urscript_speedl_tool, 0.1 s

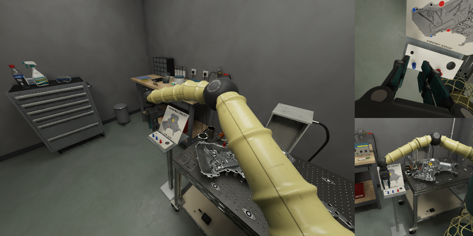R -176 516 717, 0 100 -1, 69 -1 -72, 32. Base. Camera 616, 0 52 85, 100 0 0

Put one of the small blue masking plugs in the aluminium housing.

speedl(in_tool([-0.002, 0.000, 0.017, 0.00, 0.00, 0.00]), a=5)
rq_move(184)
set_base([0.000, 0.000, 0.00])
